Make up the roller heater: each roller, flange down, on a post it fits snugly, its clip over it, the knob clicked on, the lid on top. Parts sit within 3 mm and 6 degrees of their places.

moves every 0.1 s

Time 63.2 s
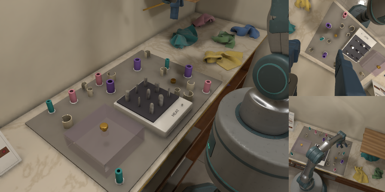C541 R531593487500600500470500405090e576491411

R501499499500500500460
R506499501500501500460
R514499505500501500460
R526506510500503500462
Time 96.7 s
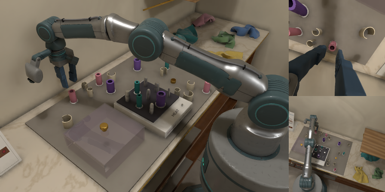C541 R416653446500600500446500416031e505579412

hold
hold
R503498499
hold
hold
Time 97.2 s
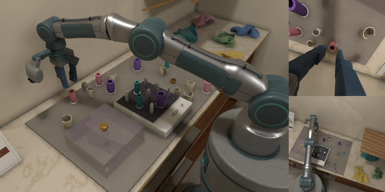C541 R417653446500600500446500416031e506578412

hold
R502502499500500500510
R503506499
R503509499
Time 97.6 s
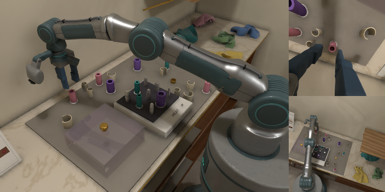C541 R417655445500600500446500416041e505578412

R502509499
R502509499
R502509499
R502509499
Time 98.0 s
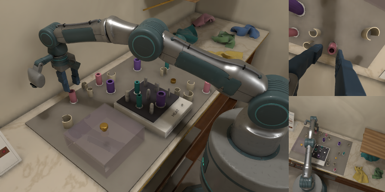C541 R417659445500600500446500416041e505579412

R502510499
R502513499
R502515500
R502514500
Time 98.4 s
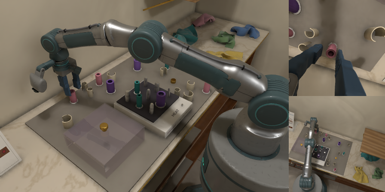C541 R417665445500600500446500416041e505581412

R502511500
R502506500
hold
hold
hold
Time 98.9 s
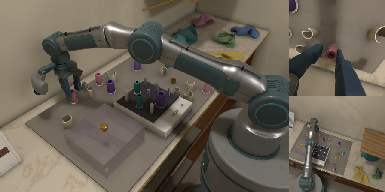C541 R417668446500600500446500416041e504582413

R502498499500500500460
hold
hold
R502499500
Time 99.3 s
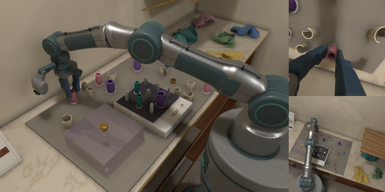C541 R417668446500600500446500416029e505582413

hold
hold
R503494499
R506486499
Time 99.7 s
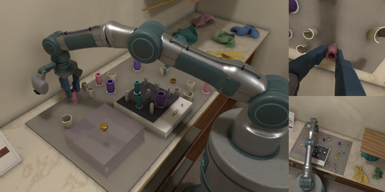C541 R418667446500600500446500416029e505581413

R517475498
R533468497
R547466496
R554469495
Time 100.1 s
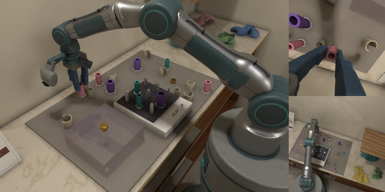C541 R432655445499600500446500416029e514561411

R555473495
R556476495499500499500
R557478495
R557480495
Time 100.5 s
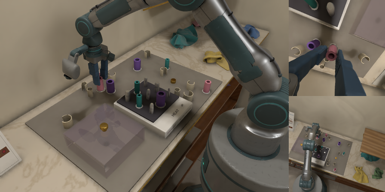C541 R454646443499600500446499416029e530539407

R558481495500499499500
R558482495
R558482495
R558484495
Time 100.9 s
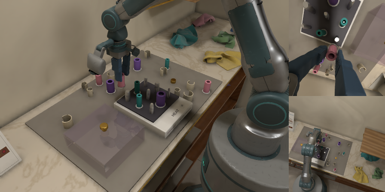C541 R478639440499600500447499415029e548525403

R558486495499500499500
R557488495
R551493496
R541499497
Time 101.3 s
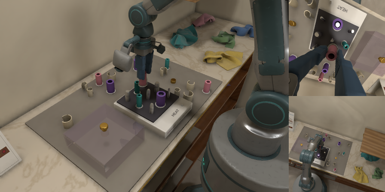C541 R500636438498600499447498415029e564516397

R526506498
R512510499
R503509499
R500504499
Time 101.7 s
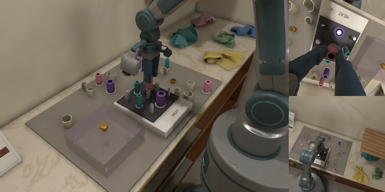C541 R504640438500600499447499415029e567515397

hold
hold
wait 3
R500499500
hold
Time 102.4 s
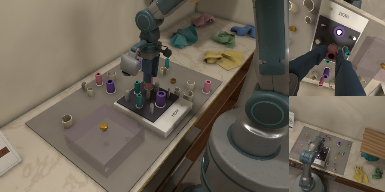C541 R504639438499600499447499415029e566516397

R500500499
hold
hold
R501503499
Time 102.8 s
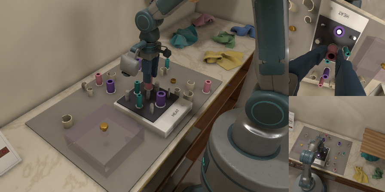C541 R504640438500600499447499415029e566516397

R502509499
R502516499
R501521499
R500525499
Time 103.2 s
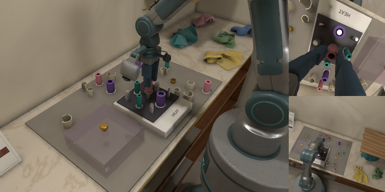C541 R504646438500600499447499415029e563517399

R501527499
R501522499
R501514499
R501505499
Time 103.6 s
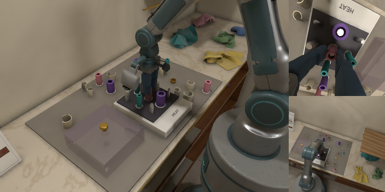C541 R504655438500600499447499415029e558520403

R501502499
hold
hold
R500499499
hold
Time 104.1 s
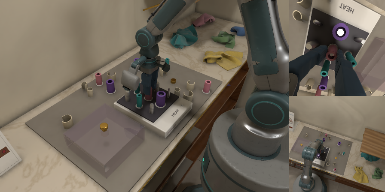C541 R504655438500600499447499415029e558520403

hold
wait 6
R501500499500500500515
R501501499500500500512
R501502498
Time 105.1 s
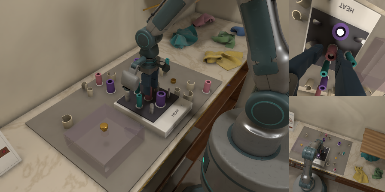C541 R504656438499600499447499415042e557520403

hold
R501495498
R501486499
R498480500
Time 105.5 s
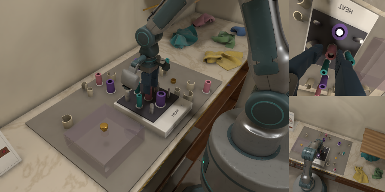C541 R504653438499600499447499415041e559520402

R495478502500499500500
R485481509500497500500
R472485518500495500500
R461491526500493500500
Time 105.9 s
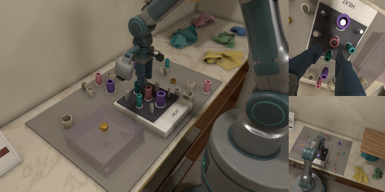C541 R495646443499600499451499413041e558520402

R456494529501492500500
R456497530501491500500
R456498529501490500500
R455501529500490501500
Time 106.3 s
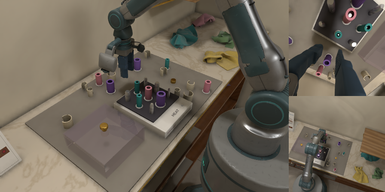C541 R477645455500600499463499407041e546528410

R455502529501491501500
R455504530501491501500
R455506529501491501500
R456509529501491501500
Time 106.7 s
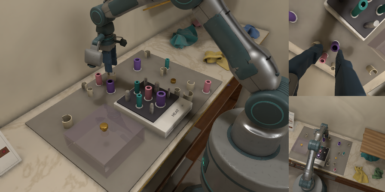C541 R458648468500600499475499403041e533542419

R457513528501491500500
R462517524501492501500
R471521518501494501500
R483520512501497501500
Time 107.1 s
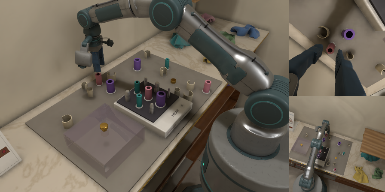C541 R444656478501600500485500401041e521562427

R493516505
R498510500501499501500
hold
hold
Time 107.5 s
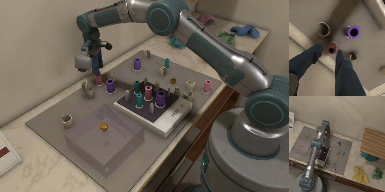C541 R443659478500600500487500401041e519566428

hold
hold
R501505499
R501511499
R501517499
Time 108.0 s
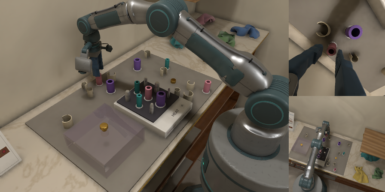C541 R443663479500600500487500401041e519567428

R501518499
R501514499
R501509499
R501503499
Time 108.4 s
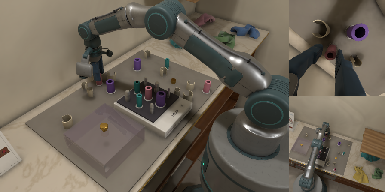C541 R443669479500600500487500401041e518570429

hold
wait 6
R501498499500501500460
hold
R501498499500500500500
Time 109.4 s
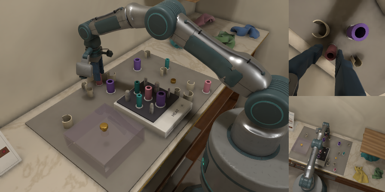C541 R443669479500600500486500401040e518570429

hold
hold
hold
R502494499
R503486498
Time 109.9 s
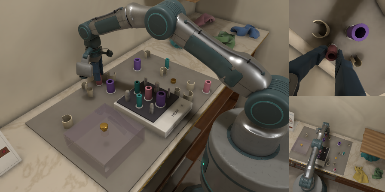C541 R443668479500600500486500401029e518570429

R508474496
R518462493
R529456490
R538458488
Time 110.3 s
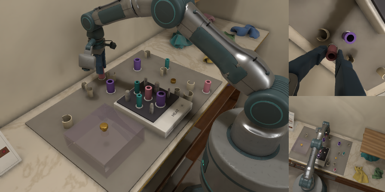C541 R449655477499600501486500401029e524557426

R542464486499499499500
R545468485
R547471485
R550474484
